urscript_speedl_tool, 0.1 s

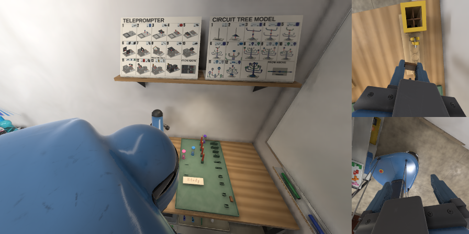R 278 762 -176, 0 100 0, 50 0 -87, 94. L -163 665 690, -16 98 12, 47 -3 88, 28. Base. Head 60 35. Camera 1610, 0 57 82, 100 0 0

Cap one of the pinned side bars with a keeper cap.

speedl(in_tool([0.000, 0.000, 0.000, 0.00, 0.00, 0.00]), a=5) # right
rq_move(0) # right
speedl(in_tool([0.156, 0.029, 0.046, 0.21, -0.04, -0.58]), a=5) # left
rq_move(252) # left
set_base([0.000, 0.000, 0.00])
set_head([0.00, 0.00])
